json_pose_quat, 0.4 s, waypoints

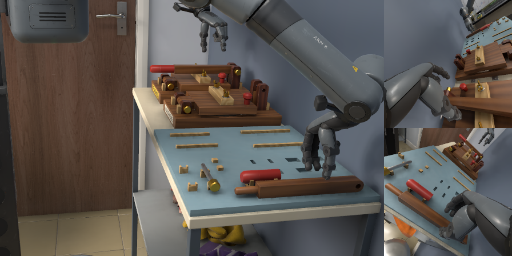R 512 -531 872, -3 -14 -99, 19 97 -14, 38, tips 17 19 124, 26 74 125, 6 74 124, -13 40 66. L 651 234 979, 8 -19 -98, -38 90 -21, 56, tips 17 3 124, 28 -95 125, 6 -44 75, -13 -41 66. Base. Camera -91 -1167 1246, 41 85 -34, 91 -41 6
{"right": {"position": [0.512, -0.531, 0.872], "rotation": [0.009, -0.095, -0.993, 0.070], "gripper": 0.038, "thumb": [0.017, 0.019, 0.124], "index": [0.026, 0.074, 0.125], "middle": [0.006, 0.074, 0.124], "ring": [-0.013, 0.040, 0.066]}, "left": {"position": [0.651, 0.234, 0.979], "rotation": [0.019, -0.199, 0.974, -0.103], "gripper": 0.056, "thumb": [0.017, 0.003, 0.124], "index": [0.028, -0.095, 0.125], "middle": [0.006, -0.044, 0.075], "ring": [-0.013, -0.041, 0.066]}, "base": [0.000, 0.000, 0.000]}

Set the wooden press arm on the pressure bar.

{"right": {"position": [0.511, -0.530, 0.851]}, "left": {"position": [0.652, 0.234, 0.979], "thumb": [0.017, 0.002, 0.124], "index": [0.028, -0.096, 0.125]}}
